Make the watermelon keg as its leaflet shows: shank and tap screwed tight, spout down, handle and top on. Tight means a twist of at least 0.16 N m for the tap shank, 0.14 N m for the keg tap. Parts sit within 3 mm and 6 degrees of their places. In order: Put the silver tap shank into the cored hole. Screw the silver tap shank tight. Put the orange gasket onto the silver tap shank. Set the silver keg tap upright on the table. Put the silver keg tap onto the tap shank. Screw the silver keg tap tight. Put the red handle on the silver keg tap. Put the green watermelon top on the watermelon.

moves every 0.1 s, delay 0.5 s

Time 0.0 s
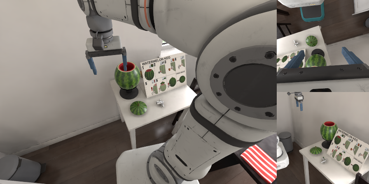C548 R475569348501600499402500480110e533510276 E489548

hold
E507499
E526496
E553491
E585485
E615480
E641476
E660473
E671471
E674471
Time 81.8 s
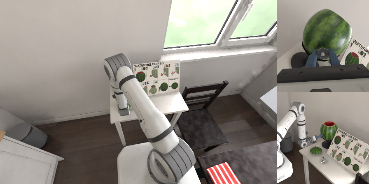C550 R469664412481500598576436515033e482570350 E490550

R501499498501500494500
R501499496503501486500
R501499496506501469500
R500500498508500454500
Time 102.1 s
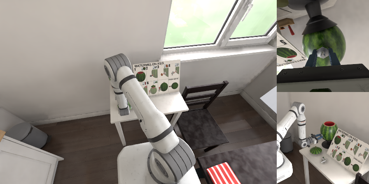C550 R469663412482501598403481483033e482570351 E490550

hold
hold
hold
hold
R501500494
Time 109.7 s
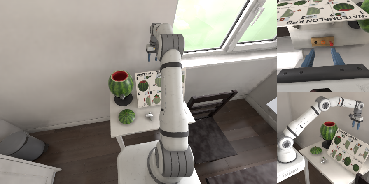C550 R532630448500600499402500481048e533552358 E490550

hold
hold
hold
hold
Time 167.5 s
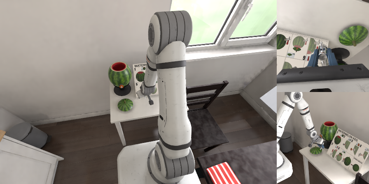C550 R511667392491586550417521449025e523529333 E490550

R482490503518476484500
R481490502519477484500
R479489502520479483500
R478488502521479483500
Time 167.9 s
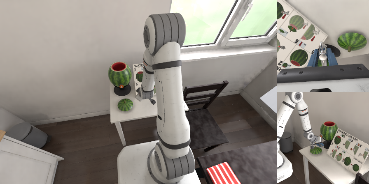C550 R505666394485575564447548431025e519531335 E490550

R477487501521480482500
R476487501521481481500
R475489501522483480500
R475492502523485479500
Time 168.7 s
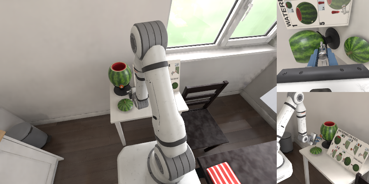C550 R488657395469545584520589459025e508538340 E490550

R488511495521501473500
R489512493520503473500
R490511491518504475500
R491509490515504479500
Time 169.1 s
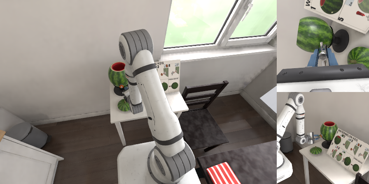C550 R480656396468529590548587489025e500545343 E490550

R494507491512503484500
R495505493508502488500
R497502496504501494500
R499500499502500498500
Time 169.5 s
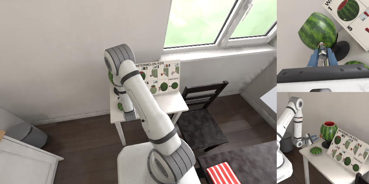C550 R475660394476512596577563511025e484560345 E490550

hold
hold
hold
R500499502500500499500
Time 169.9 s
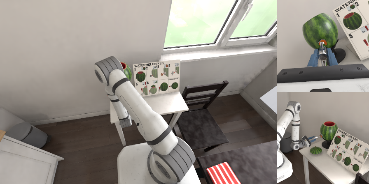C550 R472663391482500598591538516025e473571343 E490550

R500499505500500497500
R499500509501500495500
R498500511501500494500
R498500512501500494500
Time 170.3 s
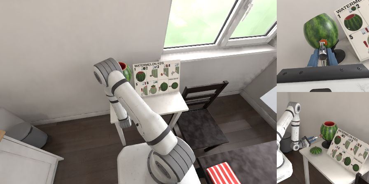C550 R472663391482499598591538517025e473572344 E490550

R498499512501500494500
R499499509501500495500
R499500506
R500500502500500498500
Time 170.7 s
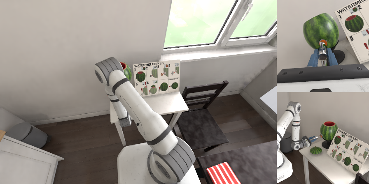C550 R471663394482499598593532517025e474571345 E490550

R500500501
hold
hold
hold
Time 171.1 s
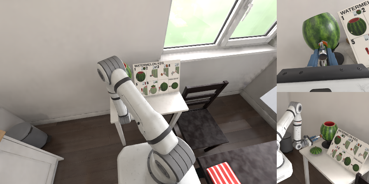C550 R471663397482500598595526517025e476571346 E490550

R500499501
hold
R500499502
hold
R500499501
R500499501
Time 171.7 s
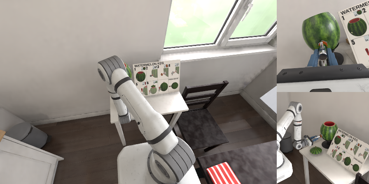C550 R471664398482500598595525517025e476570346 E490550

R500500502
R500500502
R500500502
R499499502
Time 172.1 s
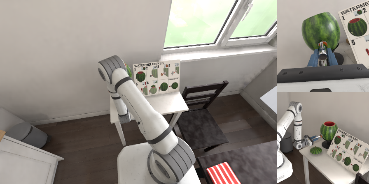C550 R471664399482500598595525517025e477570346 E490550

R499499502
R500500500
hold
hold
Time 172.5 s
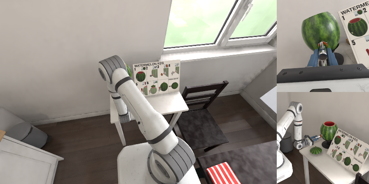C550 R471664399482500598595525517025e477570347 E490550

hold
hold
hold
R500499499
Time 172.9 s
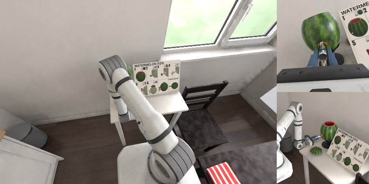C550 R471663400482500598595525517025e477570347 E490550

hold
hold
R500498500
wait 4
R500500501
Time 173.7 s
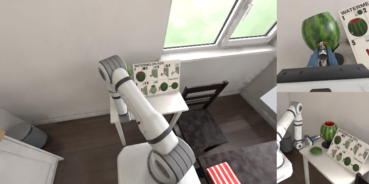C550 R471663399482500598595525517025e477570347 E490550

hold
R500500502
hold
R500499502
hold
R500499501
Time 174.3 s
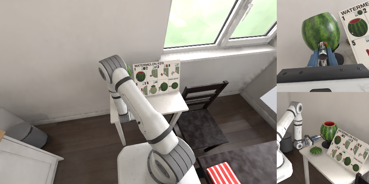C550 R471663400482500598595525517025e477570347 E490550

R500500501
hold
R500500502
hold
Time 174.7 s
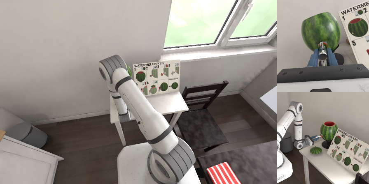C550 R471663400482500598595525517025e478570347 E490550

R500499501
hold
hold
hold
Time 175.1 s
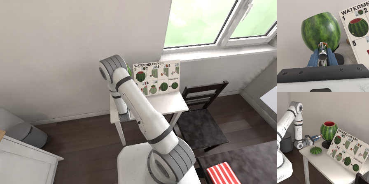C550 R470663401482500598595525517025e478570347 E490550

R500499502500500505500
R500499502498500512500
R500499501497501518500
R500499501497501521500
R500499502497500521500
R500499502496500521500
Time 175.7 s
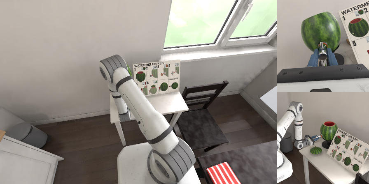C550 R470663401482500598595525518025e478570347 E490550

R500499501496501521500
R500500501497501521500
R500500502497500521500
R500499502496500521500
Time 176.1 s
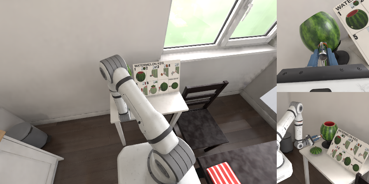C550 R470663401482500598585551516025e478570348 E490550

R500499501496501521500
R500500501496501521500
R500500502497500521500
R500500502496501521500
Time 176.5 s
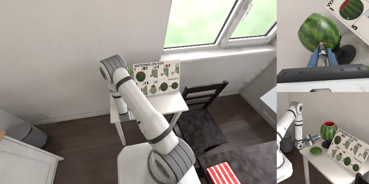C550 R470663401482499598567574512025e478570348 E490550

R500500501496501521500
R500500501496500521500
R500500502496500521500
R500500502496501521500
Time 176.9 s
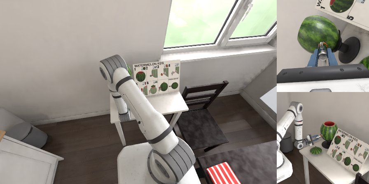C550 R470663401482499598543590508025e478570348 E490550

R500500501496501521500
R500500501496500521500
R500500501496500521500
R500500502496500521500
